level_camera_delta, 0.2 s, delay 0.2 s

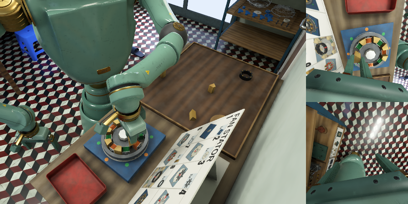R -467 804 442, 0 100 0, -100 0 1, 108. L -61 548 338, 0 100 1, -52 -1 85, 18. Base. Camera 1491, 1 75 66, 100 -1 0

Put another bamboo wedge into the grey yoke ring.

R500500500 L500513496499501500492 B500500500
